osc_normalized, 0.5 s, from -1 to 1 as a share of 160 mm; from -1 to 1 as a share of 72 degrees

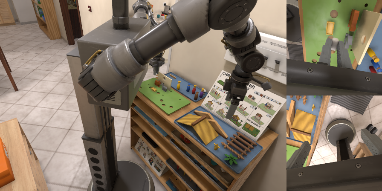R 515 -61 410, 0 0 -100, -11 -99 0, 110. L 127 533 176, 0 1 -100, 69 72 0, 13. Base. Camera 295 -686 862, -17 79 -59, 97 24 4

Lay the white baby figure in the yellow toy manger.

[0.000, 0.000, 0.000, 0.000, 0.000, 0.000, -1.00, -0.031, -0.060, -0.582, -0.001, -0.003, 0.040, 0.81, 0.000, 0.000, 0.000]
